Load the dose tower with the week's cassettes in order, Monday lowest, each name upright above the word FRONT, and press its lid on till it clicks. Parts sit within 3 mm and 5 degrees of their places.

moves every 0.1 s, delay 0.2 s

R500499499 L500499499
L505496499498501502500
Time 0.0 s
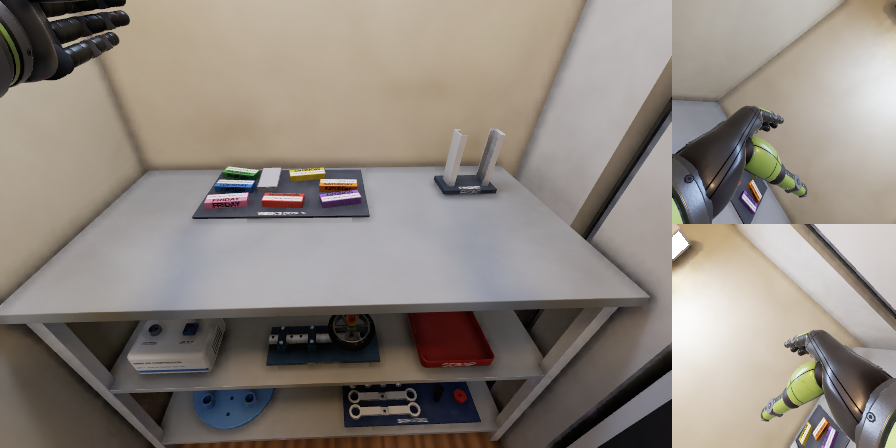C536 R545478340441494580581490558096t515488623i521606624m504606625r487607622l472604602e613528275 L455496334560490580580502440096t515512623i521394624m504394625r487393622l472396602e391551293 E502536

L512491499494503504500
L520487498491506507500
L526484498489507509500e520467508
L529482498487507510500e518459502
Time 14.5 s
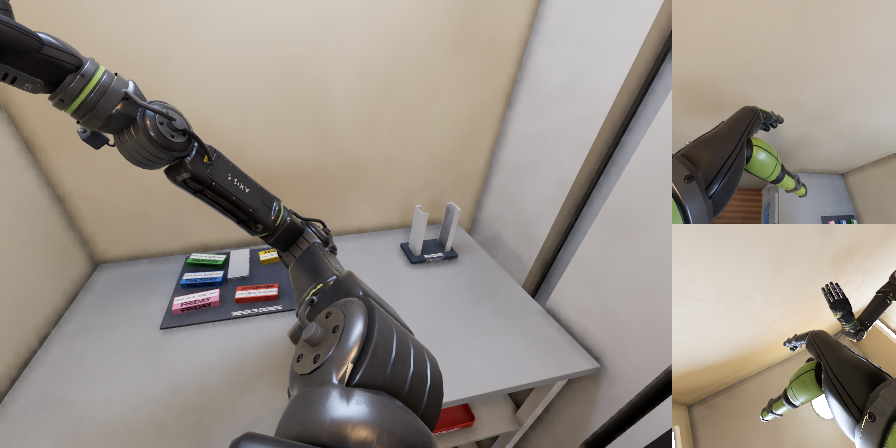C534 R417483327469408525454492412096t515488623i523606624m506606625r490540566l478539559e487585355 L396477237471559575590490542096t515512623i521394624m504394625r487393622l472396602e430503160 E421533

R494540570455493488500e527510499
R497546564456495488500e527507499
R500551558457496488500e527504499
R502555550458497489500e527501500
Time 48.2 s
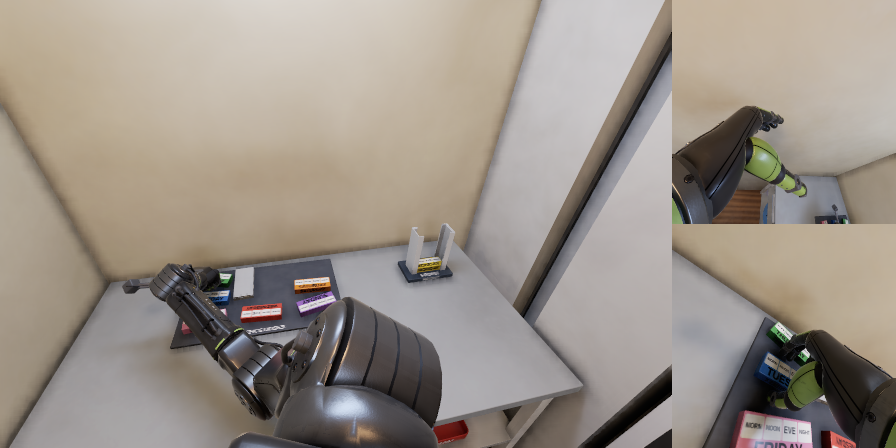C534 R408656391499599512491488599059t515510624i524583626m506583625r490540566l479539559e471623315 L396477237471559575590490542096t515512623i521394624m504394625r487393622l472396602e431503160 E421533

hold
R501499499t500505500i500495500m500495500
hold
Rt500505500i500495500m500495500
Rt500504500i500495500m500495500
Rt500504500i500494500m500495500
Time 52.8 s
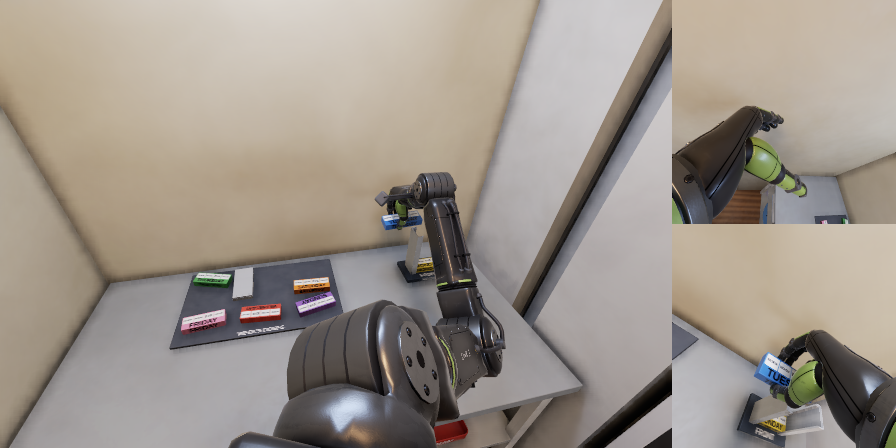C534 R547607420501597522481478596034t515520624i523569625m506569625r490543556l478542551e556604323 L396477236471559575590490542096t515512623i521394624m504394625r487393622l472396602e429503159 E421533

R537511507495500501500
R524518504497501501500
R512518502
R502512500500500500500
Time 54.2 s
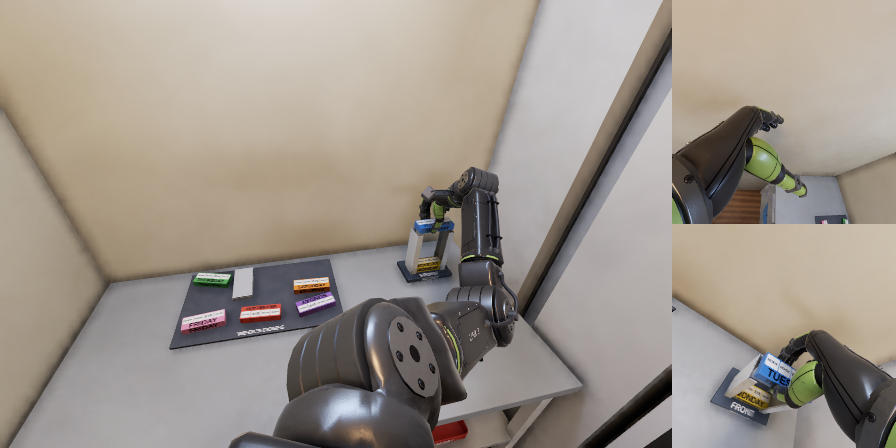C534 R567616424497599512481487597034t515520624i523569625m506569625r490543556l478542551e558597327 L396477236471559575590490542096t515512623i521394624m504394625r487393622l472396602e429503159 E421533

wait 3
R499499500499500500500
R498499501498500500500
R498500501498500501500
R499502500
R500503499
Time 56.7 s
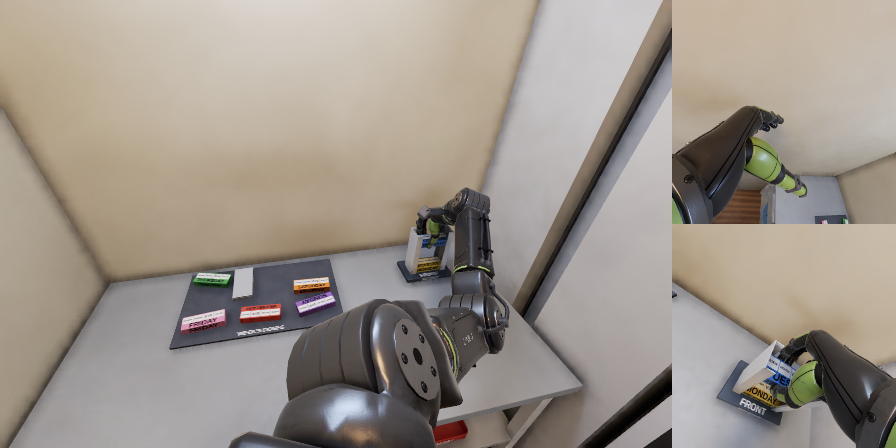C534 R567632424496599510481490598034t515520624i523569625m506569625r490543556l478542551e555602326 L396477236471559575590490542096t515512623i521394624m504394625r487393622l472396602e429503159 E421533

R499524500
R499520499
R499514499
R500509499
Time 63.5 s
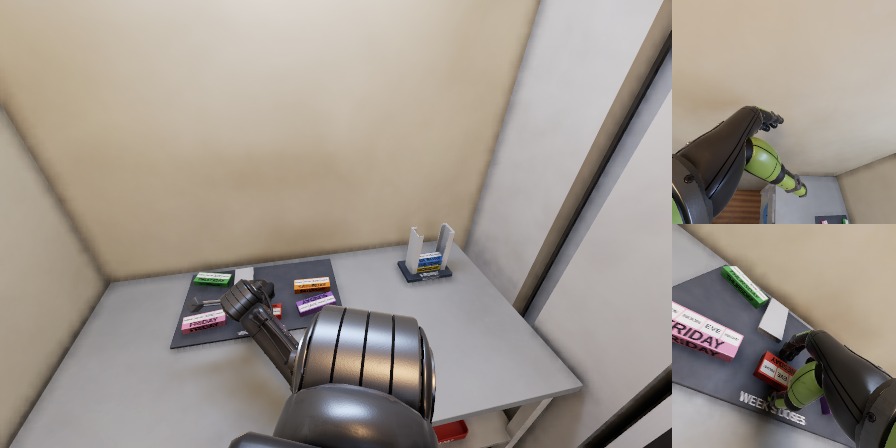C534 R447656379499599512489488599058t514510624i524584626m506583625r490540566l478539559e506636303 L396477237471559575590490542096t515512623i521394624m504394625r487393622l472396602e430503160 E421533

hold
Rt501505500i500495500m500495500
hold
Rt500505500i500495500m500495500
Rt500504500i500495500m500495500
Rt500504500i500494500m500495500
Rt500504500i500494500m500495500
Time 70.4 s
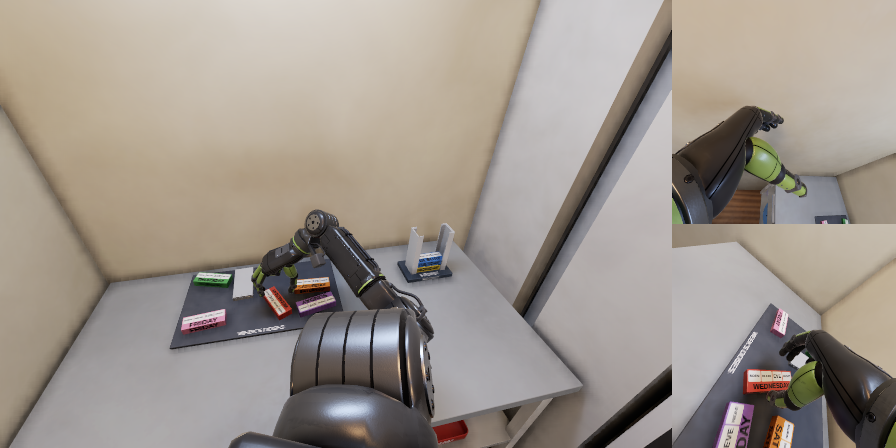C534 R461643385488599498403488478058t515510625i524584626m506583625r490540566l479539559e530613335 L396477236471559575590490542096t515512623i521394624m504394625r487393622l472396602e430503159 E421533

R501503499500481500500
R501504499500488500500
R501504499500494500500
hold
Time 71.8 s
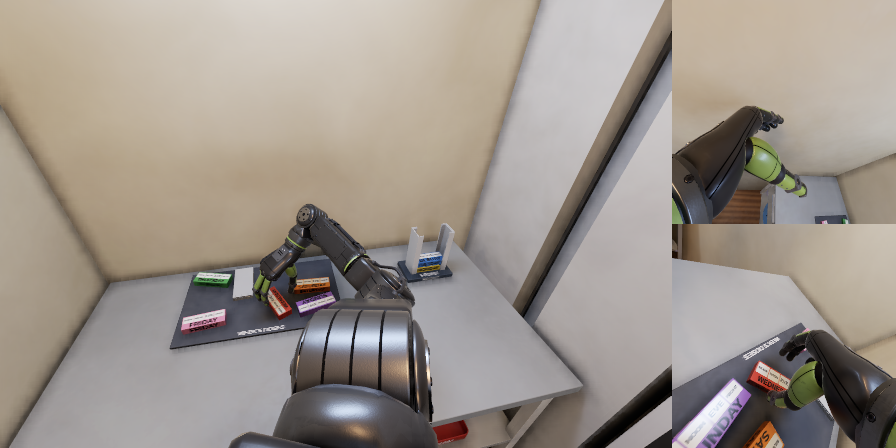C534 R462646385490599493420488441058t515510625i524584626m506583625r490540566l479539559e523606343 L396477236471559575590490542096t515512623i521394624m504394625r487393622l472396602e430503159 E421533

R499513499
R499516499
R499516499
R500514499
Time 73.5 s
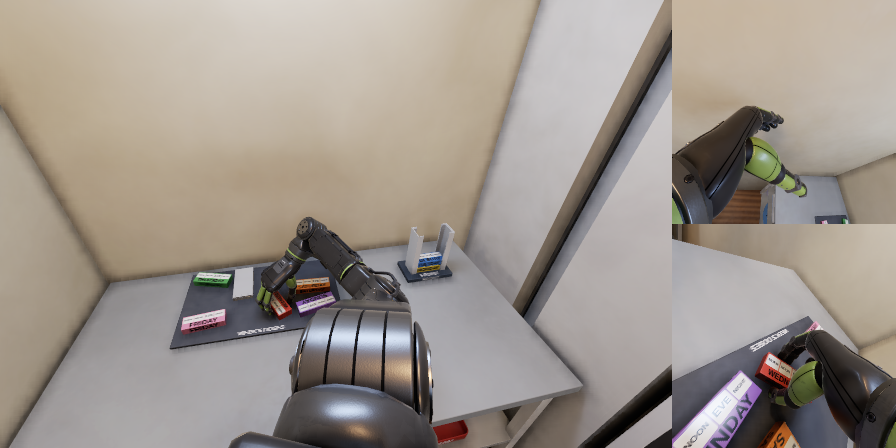C534 R461656385490599493420488441044t515515625i524575626m506574625r490540566l479539559e520608342 L396477236471559575590490542096t515512623i521394624m504394625r487393622l472396602e430503159 E421533

Rt500505500i500493500m500495500
Rt500501500i500498500m500499500
Rt501515497i499493498m500494498r500501499l500501499
Rt502530492i498486495m500488495r500500497l500500498
R501498499t504540486i497481493m499483492r500500497l501500497
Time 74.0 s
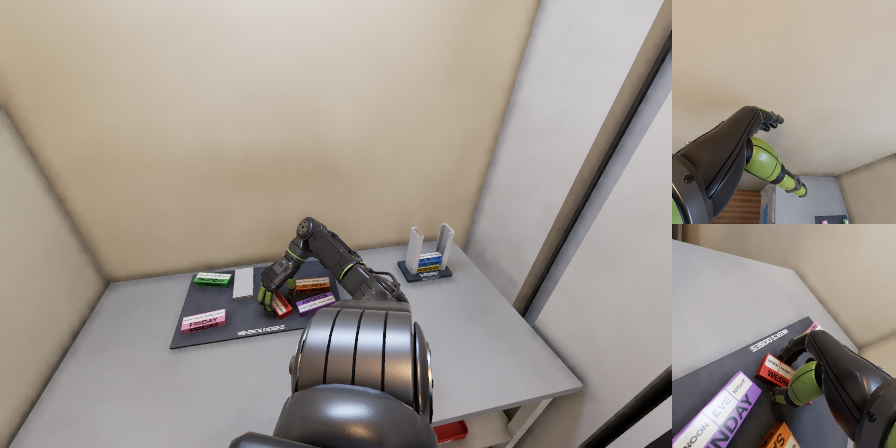C534 R461656385490599493420488441037t515517625i524569626m506570626r490540566l479539559e520608342 L396477236471559575590490542096t515512623i521394624m504394625r487393622l472396602e430503159 E421533

R501489499t504538487m499483493r500500497l501500497
R501478499500501500500t504539486i497479493m499482493r500500497
R504466500502504501500r500500497l500500498
R509459501503508502500r500500497l500500498
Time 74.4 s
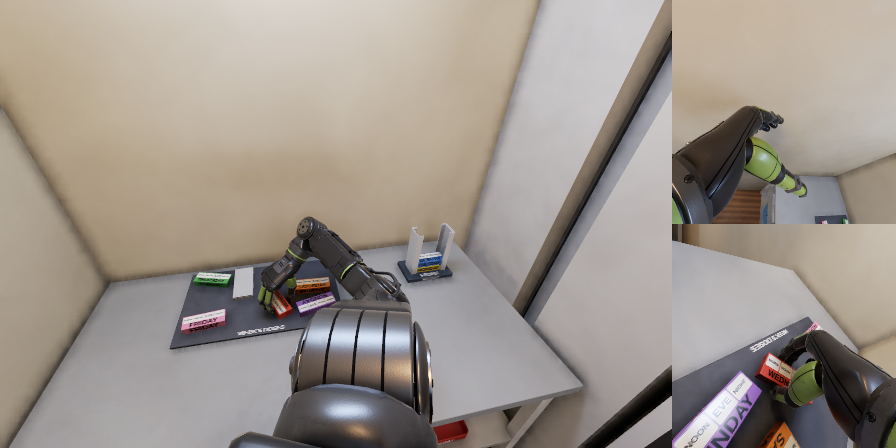C534 R461655384490599493420488441034t515520624i523568625m506569625r490540562l479539556e521608342 L396477236471559575590490542096t515512623i521394624m504394625r487393622l472396602e430503159 E421533

R520459504505513502500
R530463508507517503500r500501498l500501498
R539469511508520504500
R544476513508522504500
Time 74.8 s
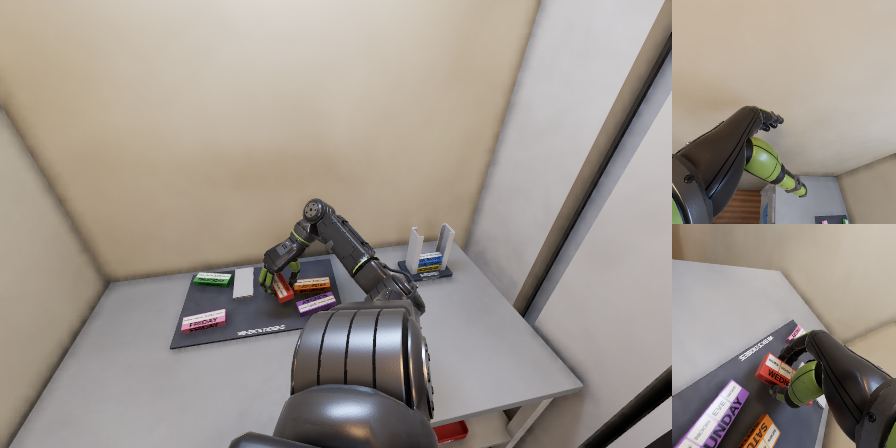C534 R465639386488599499414489450034t515520624i523568625m506568625r490540559l479539554e529607340 L396477236471559575590490542096t515512623i521394624m504394625r487393622l472396602e430503159 E421533

R547481514508523504500t503539486r500501499l500501499
R547484514508524503500
R547485515507525503500
R546486515506525504500r499501499l500501499
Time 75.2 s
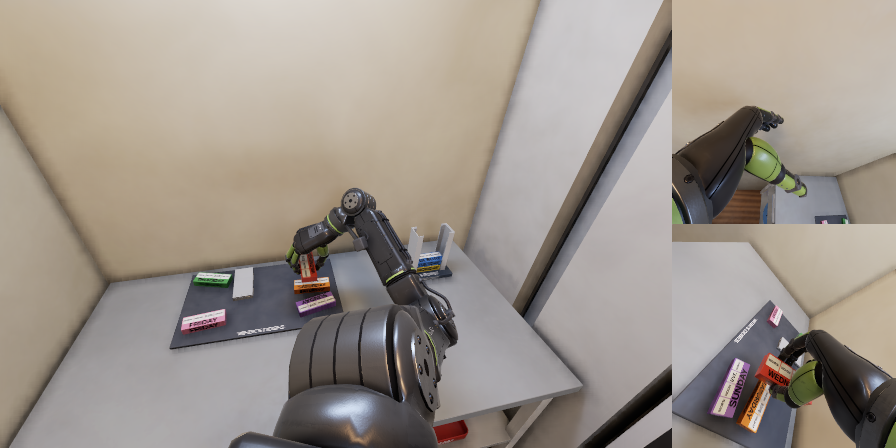C534 R484628393484597516403487479034t515520624i523568625m506568625r490541557l478541552e541611330 L396477236471559575590490542096t515512623i521394624m504394625r487393622l472396602e430503159 E421533

R545486515504526504500
R546486515503527504500
R546485516502527504500
R545485516501526504500
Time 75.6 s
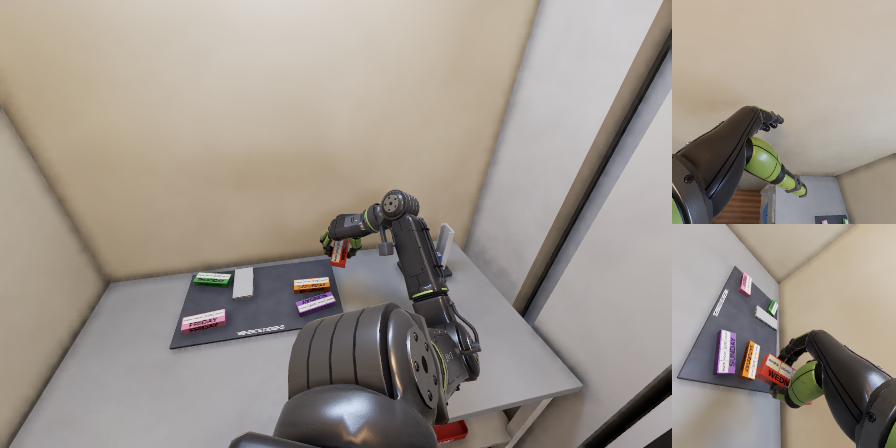C534 R504622400487595530403482517034t515520624i523568625m506569625r490542556l478542551e547614321 L396477236471559575590490542096t515512623i521394624m504394625r487393622l472396602e430503159 E421533

R545485517499526504500
R545485517497526505500
R545484518495526505500
R545484518494525505500e504487513
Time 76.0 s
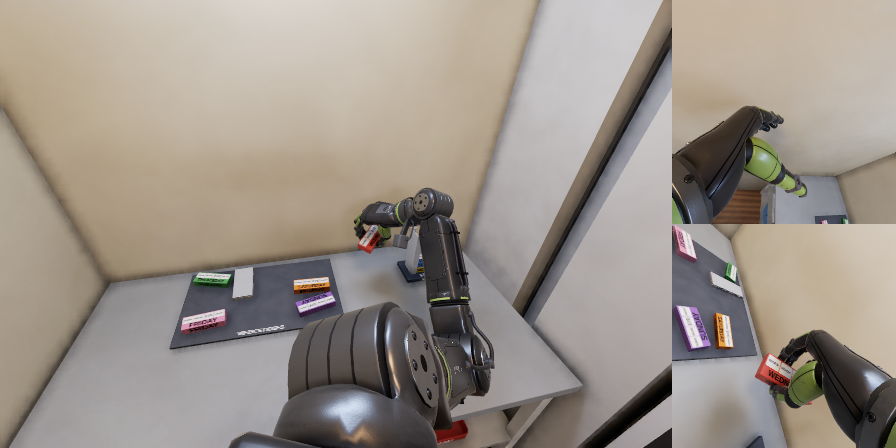C534 R525616408494594534419475554034t515520624i523568625m506569625r490542556l478542551e550614317 L396477236471559575590490542096t515512623i521394624m504394625r487393622l472396602e430503159 E421533

R545485517493523504500
R546487517491523504500
R546491517491521504500
R544497517491519504500
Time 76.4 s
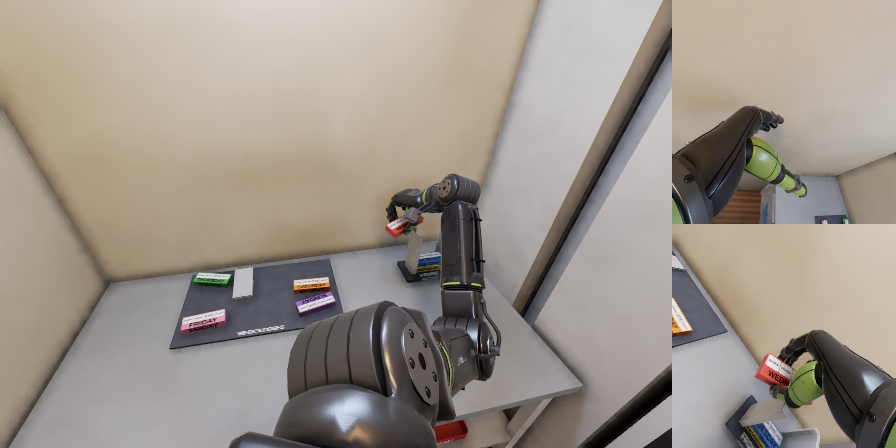C534 R546610416498596527447476582034t515520624i523568625m506569625r490542556l478542551e552608322 L396477236471559575590490542096t515512623i521394624m504394625r487393622l472396602e430503159 E421533

R534508513493515503500
R522517509495511502500
R510518504497507500500
R501513502499503499500
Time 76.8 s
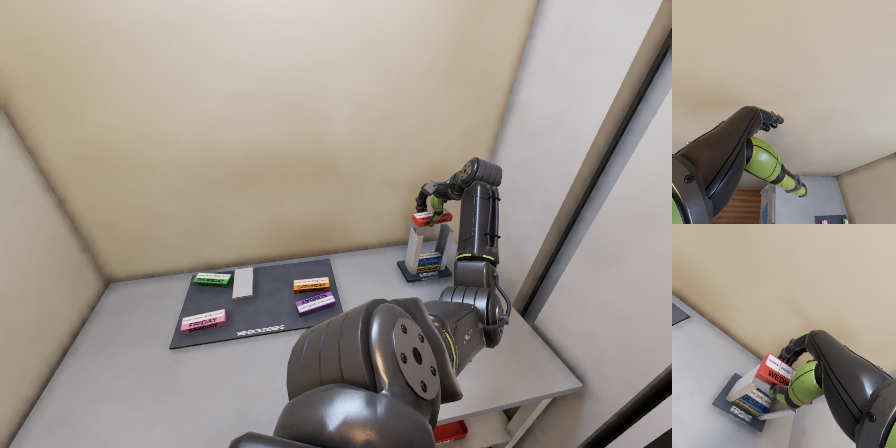C534 R565609422497599515474485595034t515520624i523568625m506569625r490542556l478542551e555598329 L396477236471559575590490542096t515512623i521394624m504394625r487393622l472396602e429503159 E421533

R498506500
hold
hold
hold
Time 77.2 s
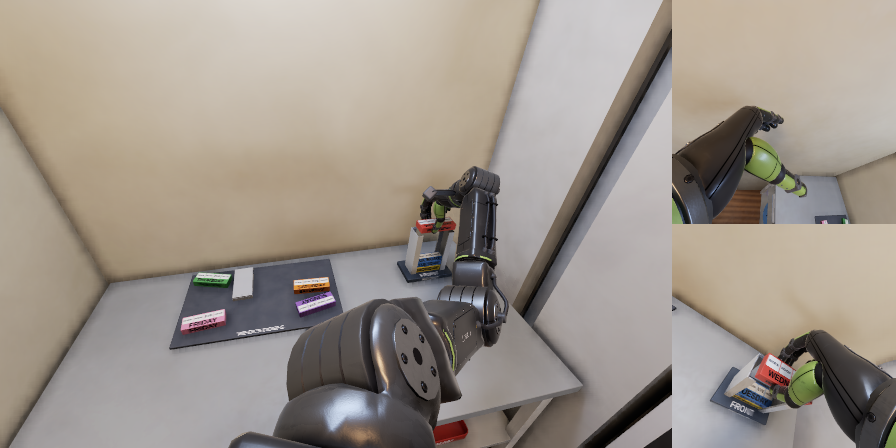C534 R568616424497599512481488597034t515520624i523568625m506569625r490542556l478542551e555599329 L396477236471559575590490542096t515512623i521394624m504394625r487393622l472396602e429503159 E421533

hold
hold
R498498499t503539486i499480494r500501499
hold
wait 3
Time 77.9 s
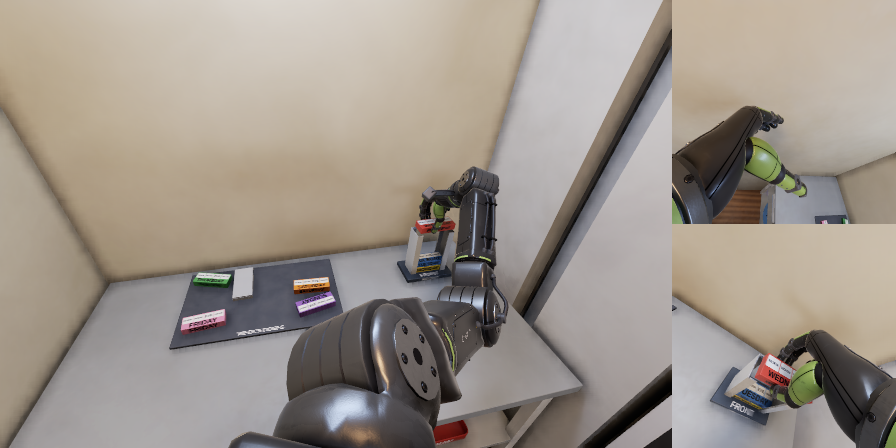C534 R568616424498599512480488597034t514520624i525568625m506569625r490543556l478542551e555599329 L396477236471559575590490542096t515512623i521394624m504394625r487393622l472396602e429503159 E421533

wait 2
R499499500499501500500
R497500501497504500500
R496501501497504500500
R497502500
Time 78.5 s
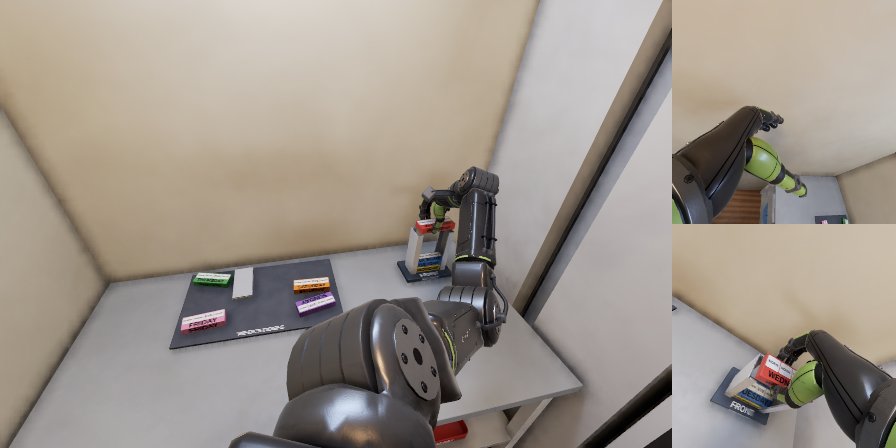C534 R568616424498599512481488597034t514520624i525568625m506569625r490543556l478542551e554599329 L396477236471559575590490542096t515512623i521394624m504394625r487393622l472396602e429503159 E421533

R498503499
R499503499t505539486
R499503499500500500500
R499503499
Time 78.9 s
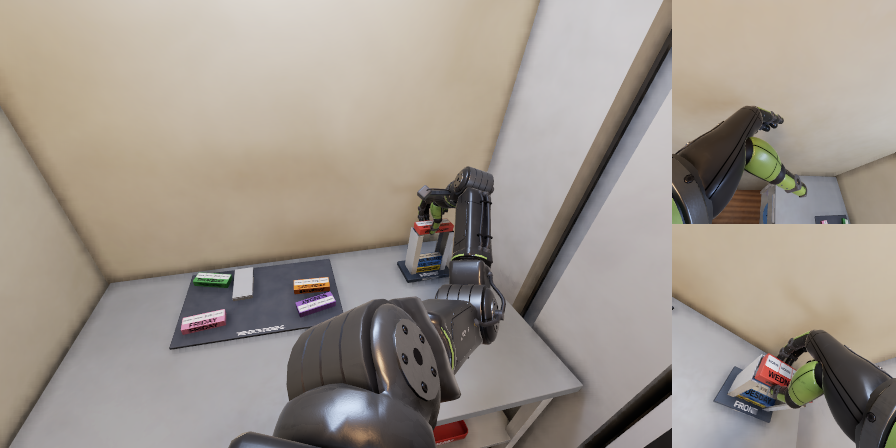C534 R567617424498600509484491598034t514520624i525568625m506569625r490543556l478542551e554599330 L396477236471559575590490542096t515512623i521394624m504394625r487393622l472396602e429503159 E421533

R499503499
R500503499
R499502499
R499501499
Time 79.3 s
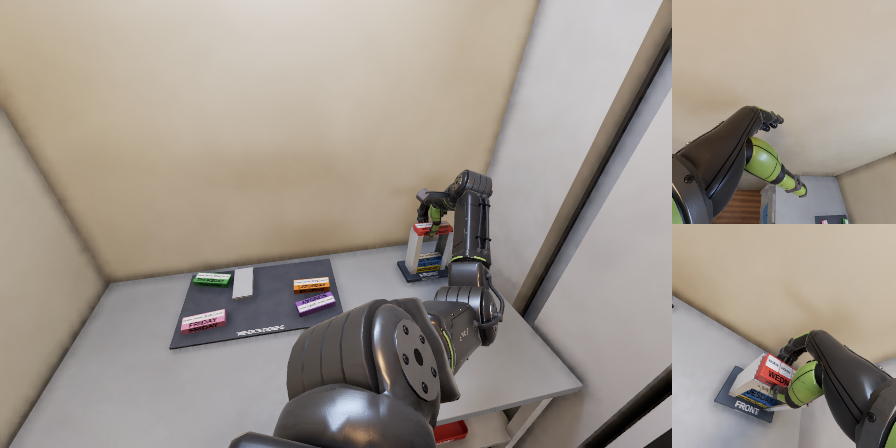C534 R567619424498600509484491598034t514520624i525568625m506569625r490543556l478542551e554600330 L396477236471559575590490542096t515512623i521394624m504394625r487393622l472396602e429503159 E421533

Rt506539486
hold
hold
R499505499
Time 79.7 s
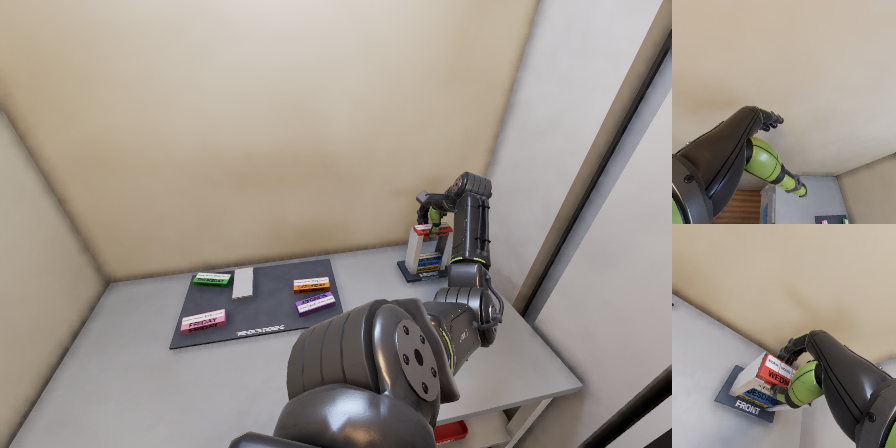C534 R567620424498600509484491598034t515520624i525568625m506569625r490543556l478542551e553600329 L396477236471559575590490542096t515512623i521394624m504394625r487393622l472396602e429503159 E421533

R499513499
R499521499
R499525499
R499528499
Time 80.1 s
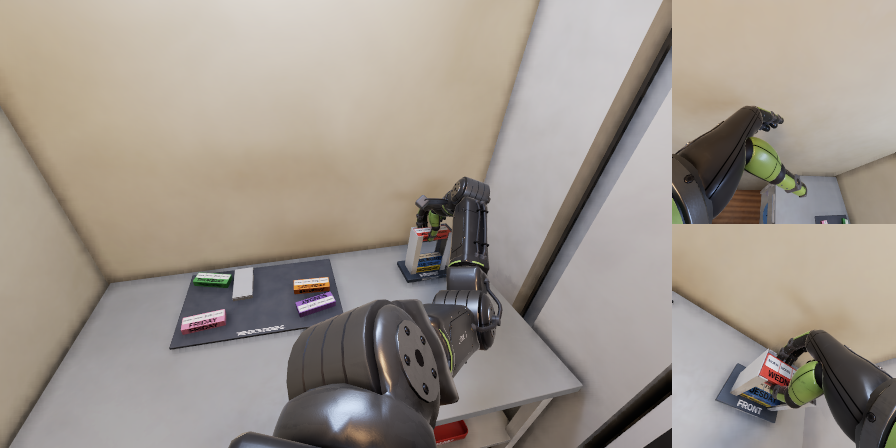C534 R567625424498600509484491598034t515520624i525568625m506569625r490543556l478542551e553601329 L396477236471559575590490542096t515512623i521394624m504394625r487393622l472396602e429503159 E421533

R499529499
R499526499
R499522499
R499516499
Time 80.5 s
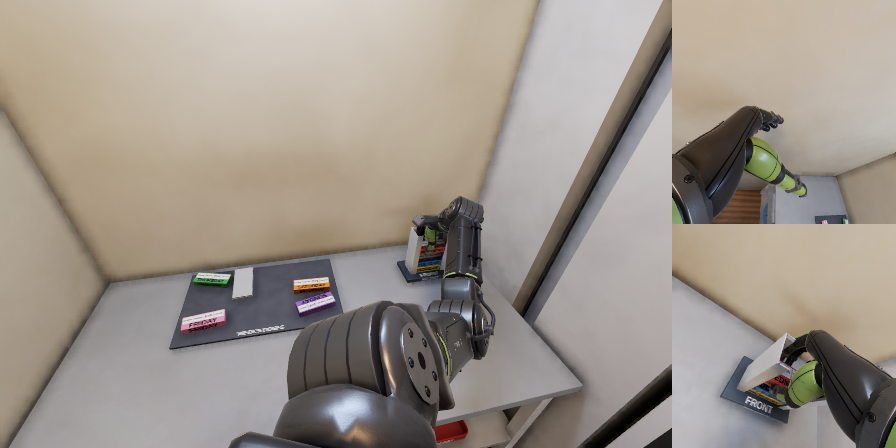C534 R567638424498600509484491598034t515520624i525568625m506569625r490543556l478542551e551605327 L396477236471559575590490542096t515512623i521394624m504394625r487393622l472396602e429503159 E421533

R498510499
R498504499t507539485i496480493
hold
hold
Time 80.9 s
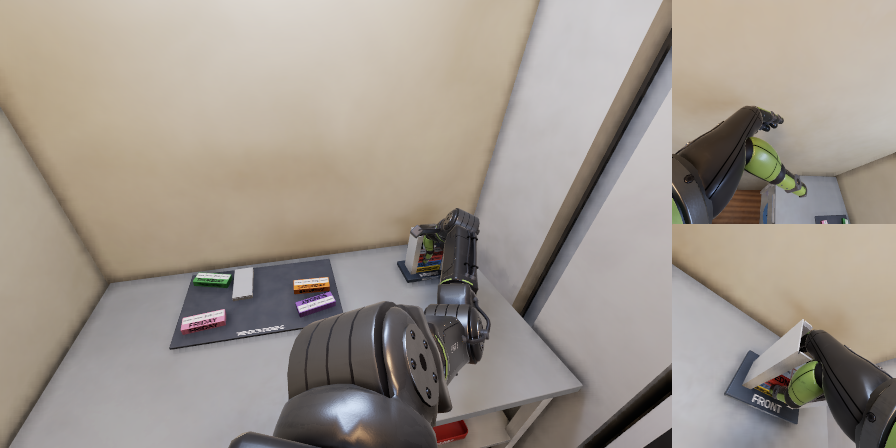C534 R566644424498600509484491598034t515520624i524568625m506569625r490543556l478542551e549607327 L396477236471559575590490542096t515512623i521394624m504394625r487393622l472396602e429503159 E421533

hold
Rt505530491i498484495m500486495
R500499499t502511498i500495499m500495499
R500498499t500499500i500501500m500501500
R499496499t500497500i500503500m500503500
R499489499t500496500i500505500m500505500
R500479498t501489500i500515500m500515500r500498504l501498504
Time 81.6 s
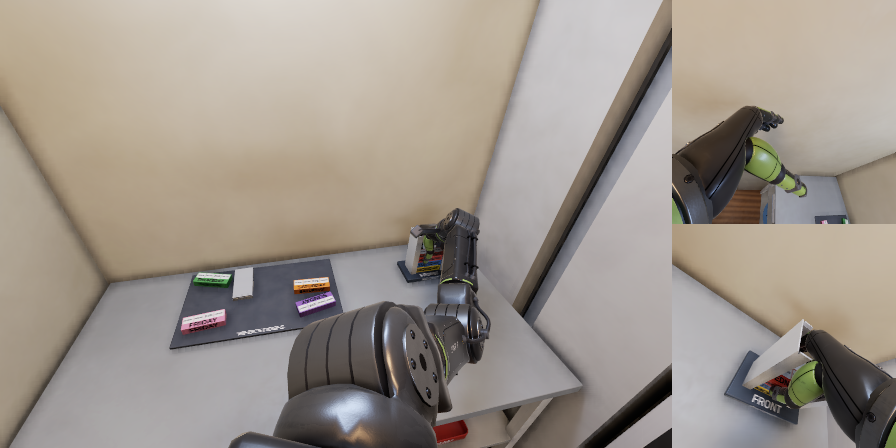C534 R567644424498600509484491598038t514517624i524570626m506570625r490543556l478542551e549607327 L396477236471559575590490542096t515512623i521394624m504394625r487393622l472396602e429503159 E421533

R500468498t501492500i500512500m500512500r500499503l500499503
R499459499t500496500m500507500r500498506l501498505
R499453500t500501500r500499504l500499503
R497450499l500500503e505483510
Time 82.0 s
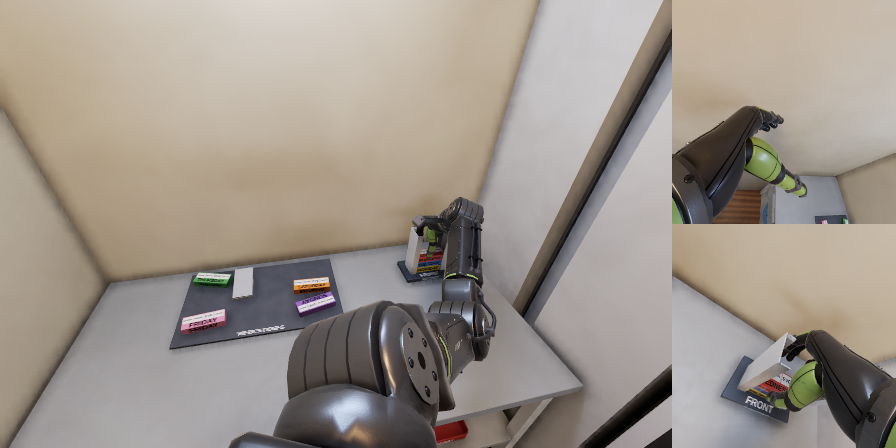C534 R567634424498600509484491598060t515508624i524583626m506584625r490541559l478541554e551606327 L396477236471559575590490542096t515512623i521394624m504394625r487393622l472396602e429503159 E421533

R488454498501500499500r500500502l500500502
R476462497503501499500r500500502
R463479496505501499500r500500502l501500502
R453493495506501498500r500500502
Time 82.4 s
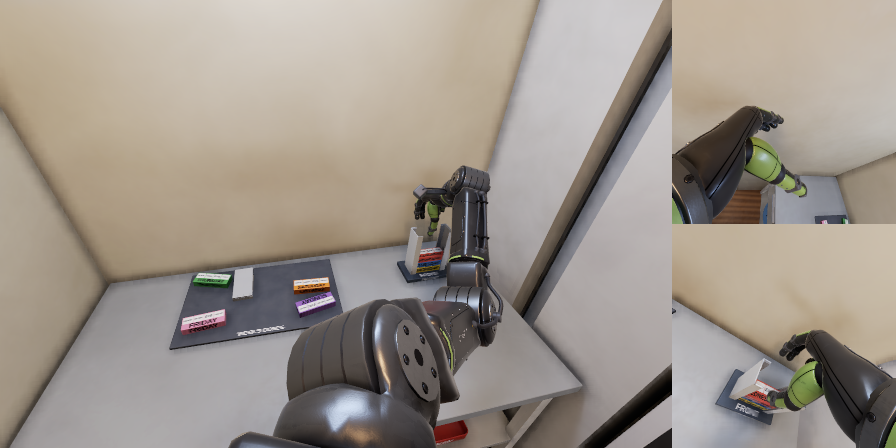C534 R563614424499599511485489598059t515510624i524584626m506584625r490540563l478540558e553600330 L396477236471559575590490542096t515512623i521394624m504394625r487393622l472396602e429503159 E421533

R449501493507502499500r500500502
R449505493508502500500l500499501
R449507493509502500500
R448507494508501500500
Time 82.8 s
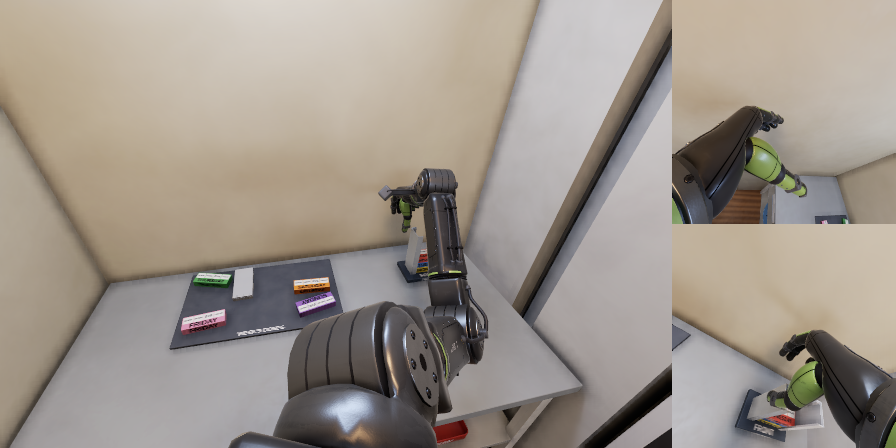C534 R543611422501598521487480597059t515510624i524584626m506584625r490540566l479540559e549608326 L396477236471559575590490542096t515512623i521394624m504394625r487393622l472396602e429503159 E421533

R449507494507501501500
R450507494507502503500
R450507494507502503500
R449507494506501503500
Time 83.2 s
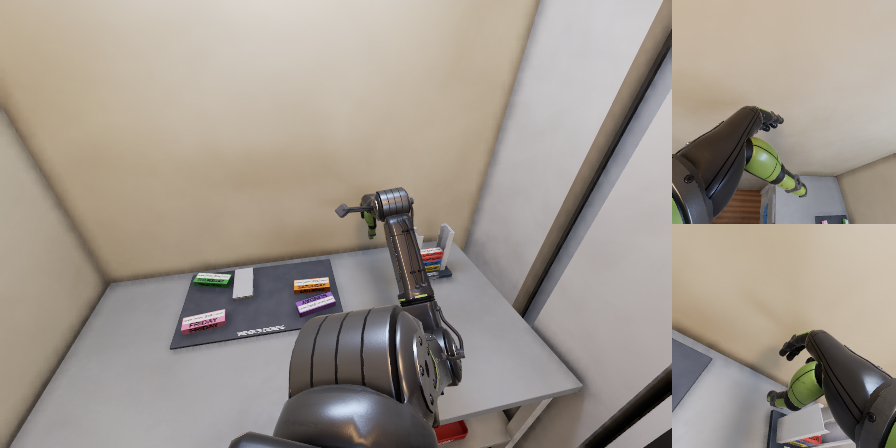C534 R521615420501595532490468594059t515510624i524584626m506584625r490540566l478539560e540618322 L396477236471559575590490542096t515512623i521394624m504394625r487393622l472396602e430503159 E421533

R450507494505501504500
R451507494503502504500
R450506494502502505500
R450506494501502505500
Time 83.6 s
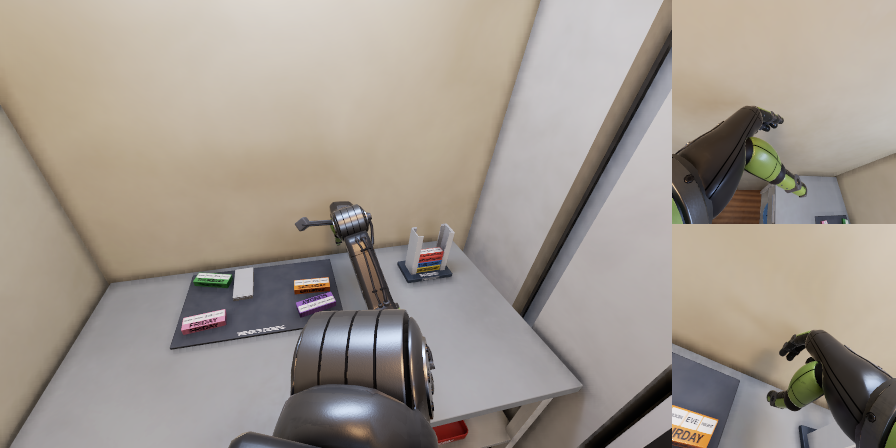C534 R498619419497592540494460591059t515510624i524584626m506584625r490540566l478539560e529625319 L396477236471559575590490542096t515512623i521394624m504394625r487393622l472396602e430503159 E421533

R450506495500502504500
R451506496499502504500e470502504
R451506495498501504500
R451506495497501503500
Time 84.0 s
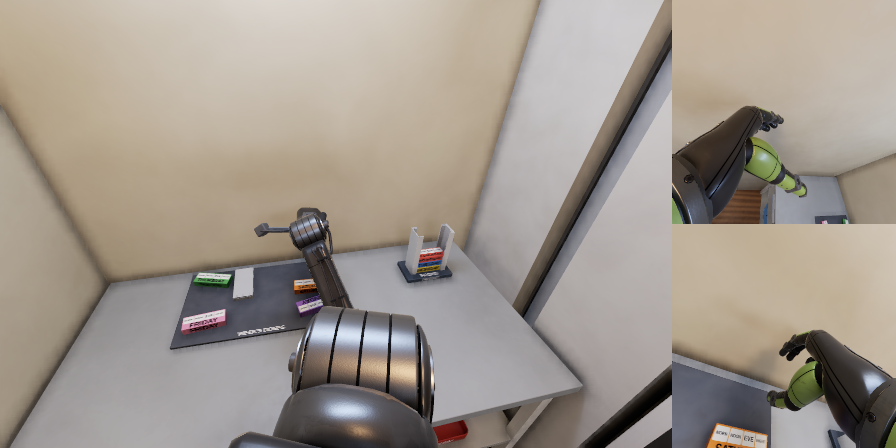C534 R476622417493591541500459591059t515510624i524584626m506584625r490540566l478539560e515629319 L396477236471559575590490542096t515512623i521394624m504394625r487393622l472396602e430503159 E421533

R450506494496502502500
R450505494495502502500
R450505495494502501500
R450506495493502500500
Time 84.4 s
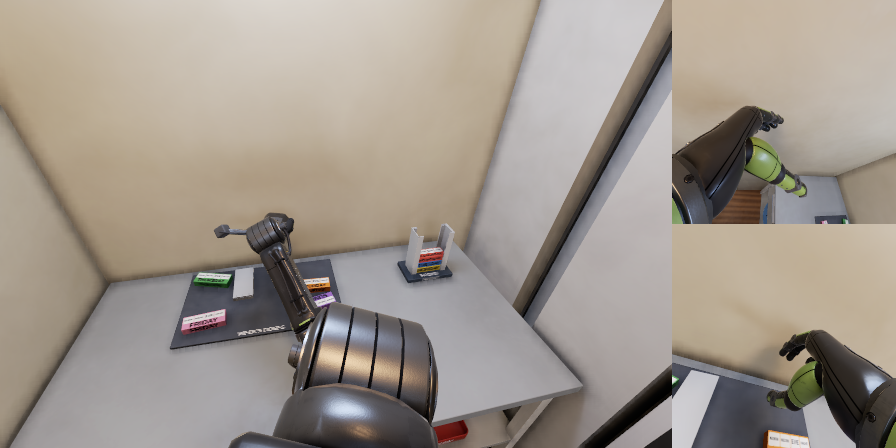C534 R453625415490593537504464593059t515510624i524584626m506584625r490540566l478539560e500628321 L396477236471559575590490542096t515512623i521394624m504394625r487393622l472396602e430503159 E421533

R450507495493502499500
R451507496493501498500
R451507495493501497500
R451508495493502497500
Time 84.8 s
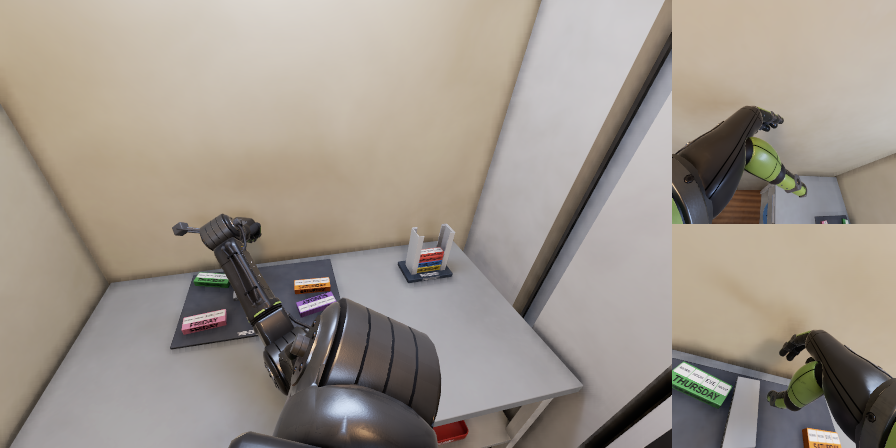C534 R431629413492596527507474596059t515510624i524584626m506584625r490540566l478539560e482622323 L396477236471559575590490542096t515512623i521394624m504394625r487393622l472396602e430503159 E421533

R453514495493502497500
R458520496494501497500
R471525497496501497500
R485526498497501498500
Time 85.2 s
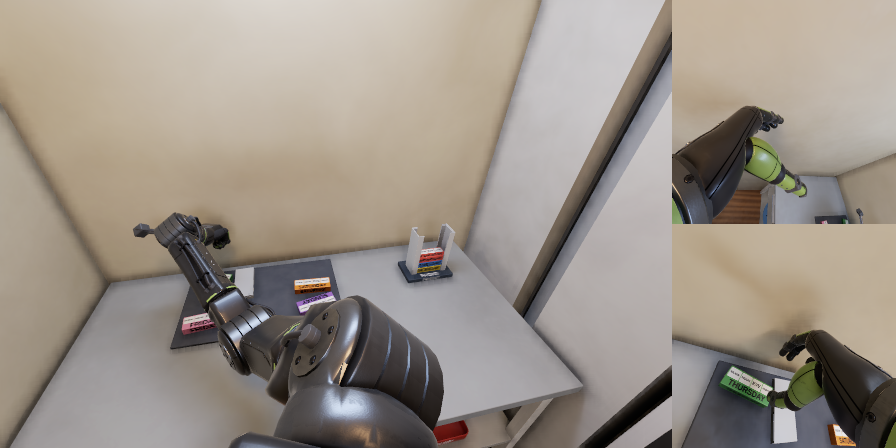C534 R410635411498599516509484598059t515510624i524584626m506584625r490540566l478539560e464610326 L396477236471559575590490542096t515512623i521394624m504394625r487393622l472396602e431503159 E421533

R495521499
R500513499
R501506498
R501501498500500500500
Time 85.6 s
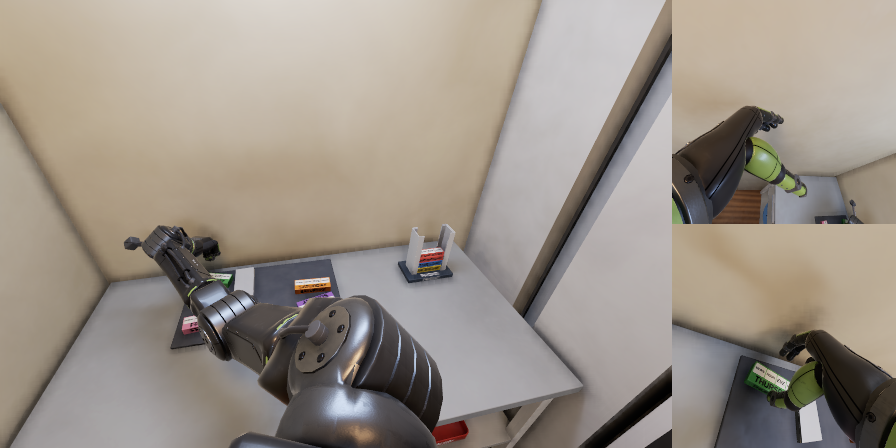C534 R403645411501599512509488599059t515510624i524584626m506584625r490540566l478539560e458602327 L397477236471559575590490542096t515512623i521394624m504394625r487393622l472396602e431503159 E421533

hold
hold
hold
hold
